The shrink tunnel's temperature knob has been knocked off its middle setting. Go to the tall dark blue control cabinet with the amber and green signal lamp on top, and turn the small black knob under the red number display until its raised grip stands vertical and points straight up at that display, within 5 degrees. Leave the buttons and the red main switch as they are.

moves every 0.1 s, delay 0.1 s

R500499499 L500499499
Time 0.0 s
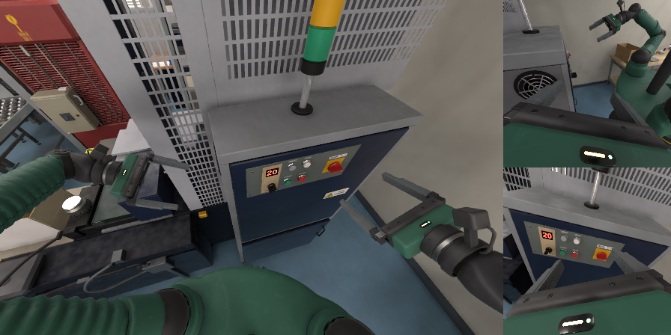C550 R570591307479541589583459538110e604599180 L452601317593537500492522403110e409556244

B497502500
B488506500
B476512500
B465518500
B457523500
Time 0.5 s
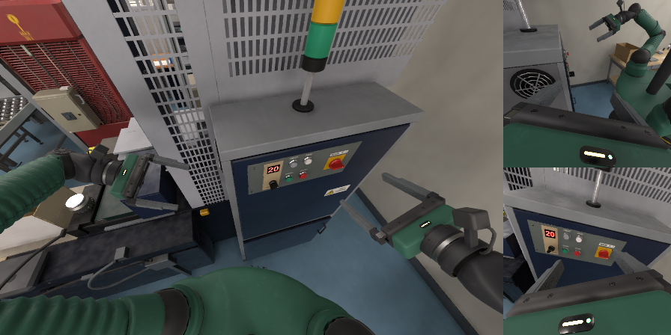C550 R570592307479541589583459539110e602599179 L451601316593537500492521403110e407556243

B450527500
B446529499
B445529499
L500499502 B448527500
R503500502 B452524500
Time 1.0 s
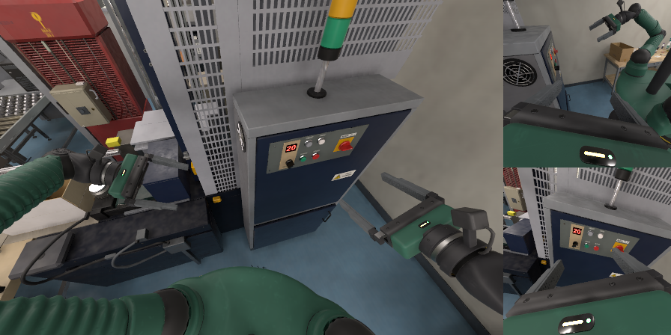C550 R570591307479541589582458538110e606599184 L451601317593536500492522403110e411556248

B459520500
B469516500
B481510500
B492504500
hold
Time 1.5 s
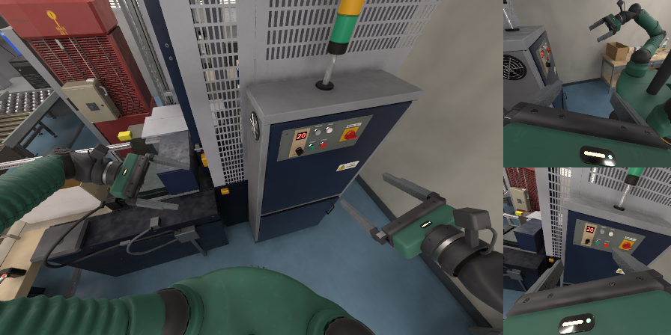C550 R571591308479540589582458538110e606600183 L452601317593536501492522403110e412556247

hold
hold
hold
hold
hold
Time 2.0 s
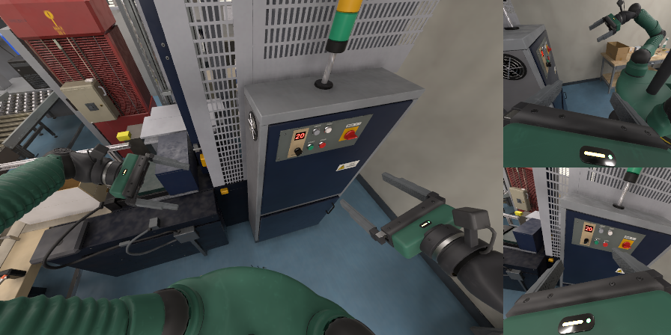C550 R570591307479541589583459539110e603599180 L451601317593537500492521403110e408556244

hold
hold
hold
hold
R498504507500501505495
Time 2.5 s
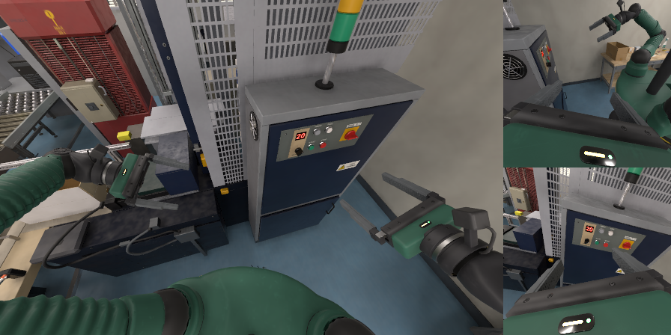C550 R570591307479541589582459538110e604599180 L452601317593537500492521403110e409556244

R496510515500502510487
R494515524500503515500
R493518531500503518491
R491520534500503519500
R492521533500504520492
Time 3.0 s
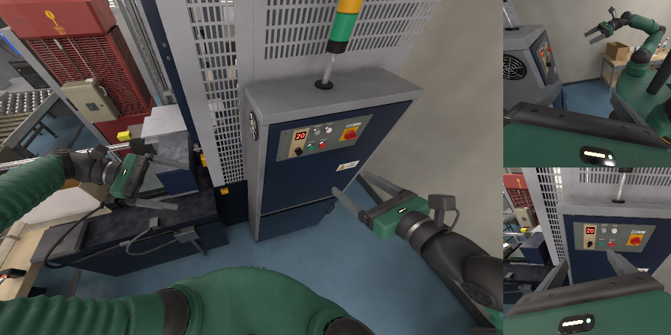C550 R568597317474537589590476536088e604594184 L452601317593537500492522403110e409556244

R492520532501504520500
R493519532501504520492
R493519532500504520500
R494520532500505519491e510481543
R495520533501505519500e518493547
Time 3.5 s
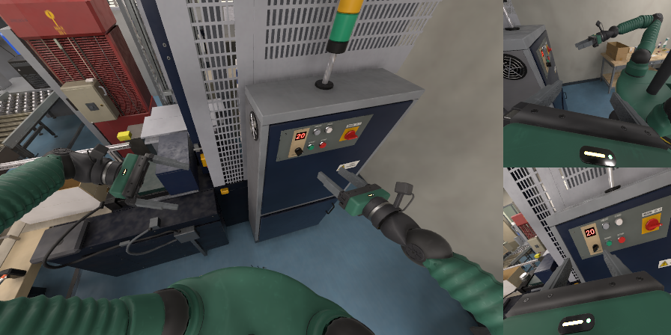C550 R564608335468526591595510530072e604577198 L452601317593537500492522403110e409556244

R496520533500505519492e524507549
R495519532500504520500e528520549
R495519532500505520491e529532549
R495520532500505520500e529543548
R494521532499504519493e525554546
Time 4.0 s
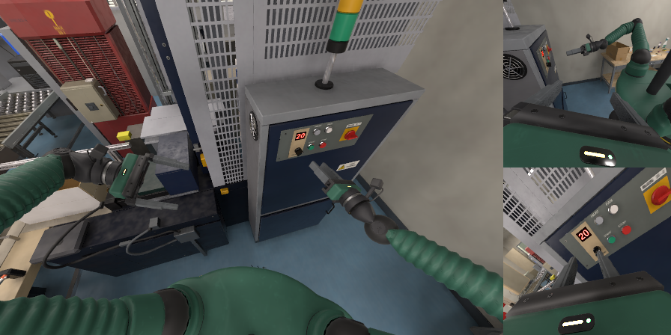C550 R560620354468513594586545524046e617584223 L452601317593537500492522403110e409556244

R493521532499504519500e520563543
R493520531500504519500e512565540
R493519530500504519500e505559536
R494518527500504517500e499556531 Le500500501
R495513520500503513500e496547522
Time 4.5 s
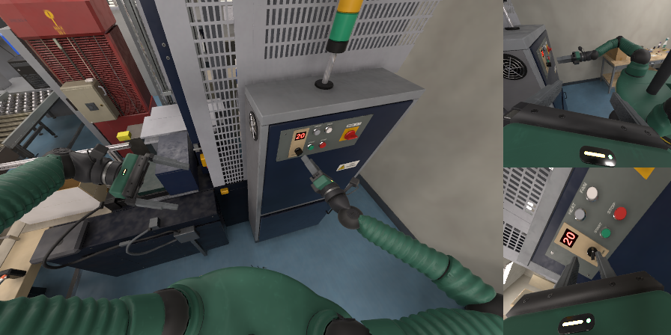C550 R557630369470504595569569519039e626614244 L452601317593537500492521403110e409556244

R497509512500502509500e496535512
R498504505e498519505
Re499508502
hold
hold
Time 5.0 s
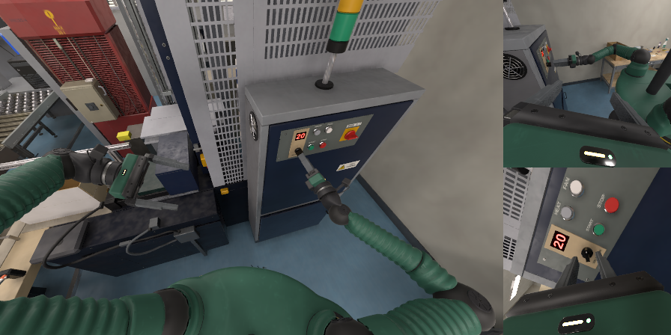C550 R556635376473500596560578517039e625630250 L452601317593537500492521403110e409556244

R500498499
hold
hold
R500497498
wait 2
R500498498
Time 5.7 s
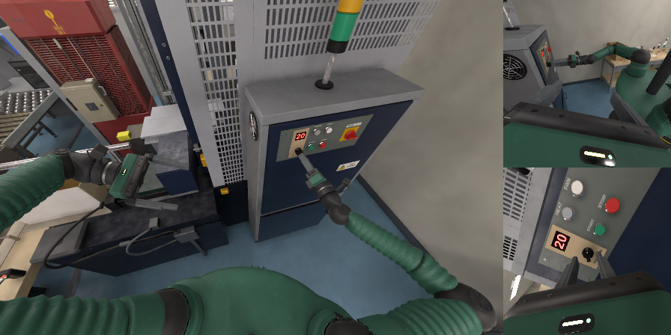C550 R556634376473500596560578517039e625629250 L452601317593537500492522403110e409556244

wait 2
R497500507499500502494
R495501515499500503489
R494500517499500504500
R495499515499501503494
R497499510
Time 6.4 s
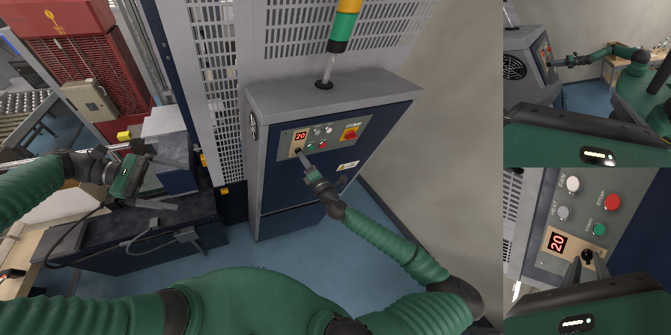C550 R554635381473500596557581516028e623631255 L452601317593537500492522403110e409556244

R498498505
R499498501
hold
hold
R500499499500500501485
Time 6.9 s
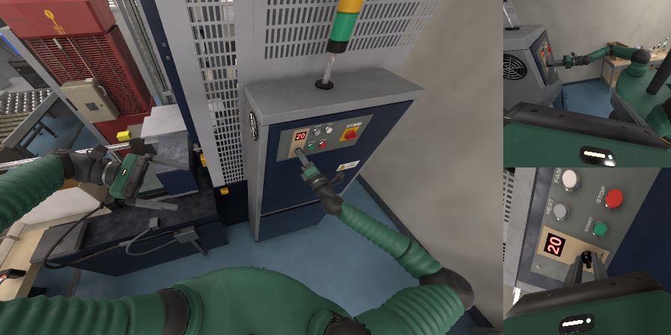C550 R553635384474500596556581515022e622631259 L452601317593537500492522403110e409556244

hold
hold
hold
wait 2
R501498498502500492500
R501498498505500484500
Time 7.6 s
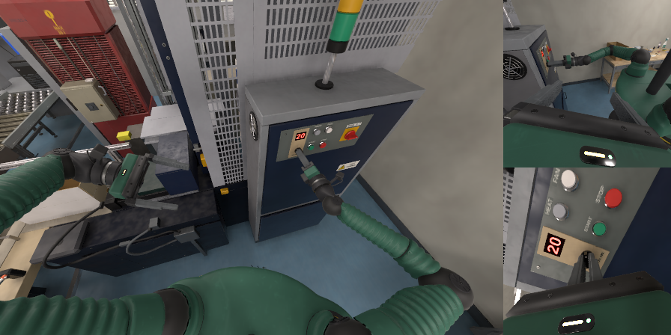C550 R553635384474500596555582515009e622631259 L452601317593537500492521403110e409556244

R501498498507500476500
R501498498508500471500e501472503
R501498498509500467500
R501498498509500465500
R501498498509500465500
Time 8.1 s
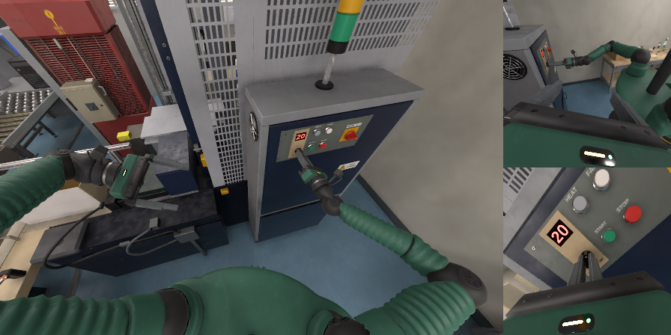C550 R553635384474500596581554522009e622622260 L452601316593537500492521403110e409556243

R501498498509500468500
R501498498507500474500e494472505
R501498498505500480500
R501498498503500489500
hold
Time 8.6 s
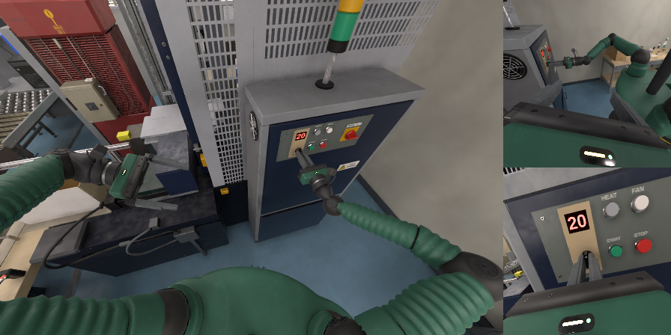C550 R554634384473500596596496527009e620607262 L452601316593537500492521403110e410555243

hold
hold
R501497498499500502500
R501497497498500503500
R501497497498500504500
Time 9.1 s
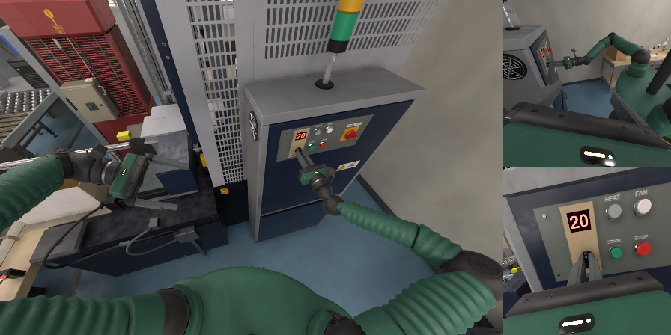C550 R554635384473500596596494527009e620607262 L452601316593537500492521403110e410555243

R501497497499500504500
R501497497499500503500
hold
hold
R501497497500500500515
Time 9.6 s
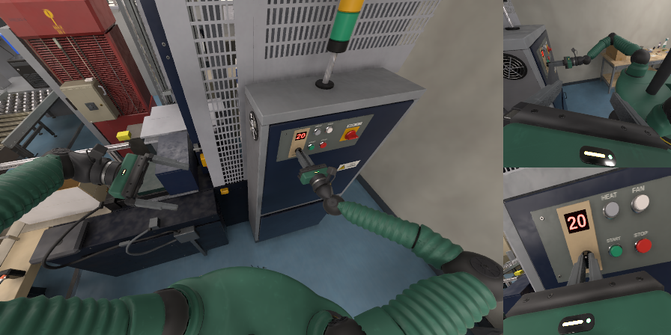C550 R554635384473501596596499527009e620607262 L452601316593537500492521403110e410555243

hold
hold
hold
R501500498500500500524
R502500492
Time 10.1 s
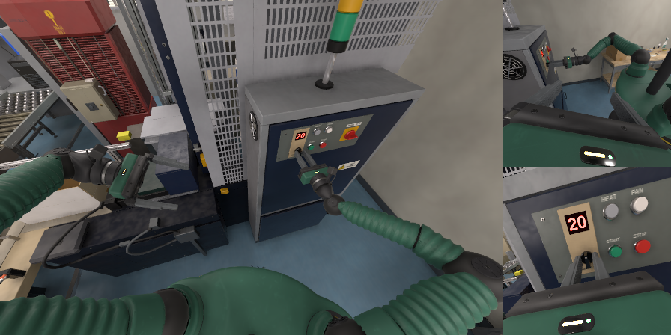C550 R554634384473501596596499527031e620607262 L452601317593537500492522403110e409555244

R504499483500500500534
R508498472
R510497464501500500534
R511498461
R510498464500500500523e507498467
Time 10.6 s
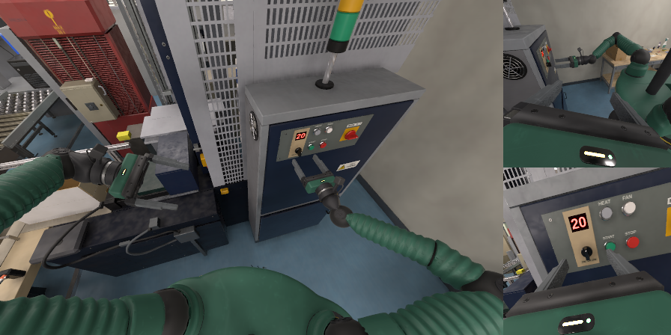C550 R557634372474501597597499526094e623606252 L452601316593537500492521403110e409555243

R508499472e505497472
R504499481e503499481
R501499491e502502490
R500499497e500501498
Re500501500
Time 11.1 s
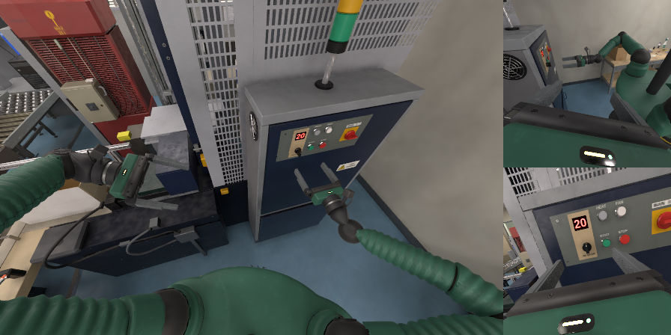C550 R560634361474501597597499526110e625606240 L452601317593537500492521403110e409556244

hold
hold
hold
hold
hold
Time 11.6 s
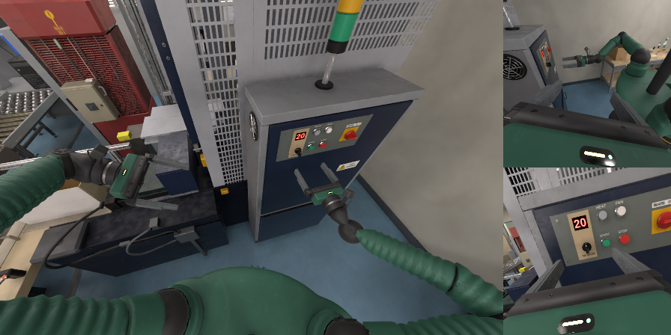C550 R560635361474501597597499526110e625606240 L452601317593537500492522403110e409556244

hold
hold
hold
hold
hold
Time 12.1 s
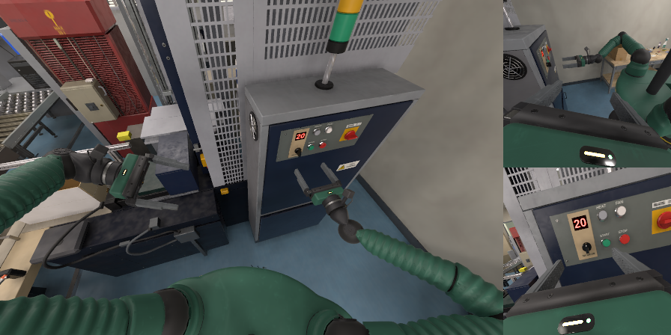C550 R560635361474501597597499526110e625606240 L452601317593537500492521403110e409556244

hold
hold
hold
hold
hold
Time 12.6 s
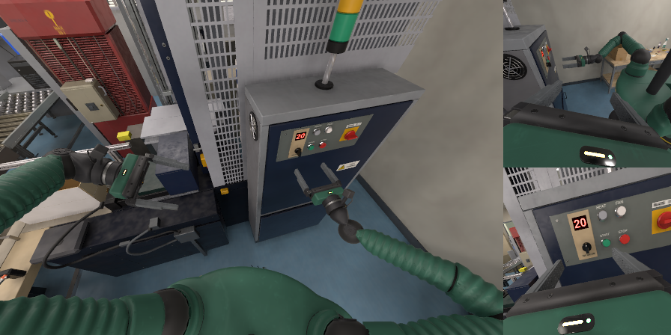C550 R560635361474501597597499526110e625606240 L452601317593537500492521403110e409556244

done
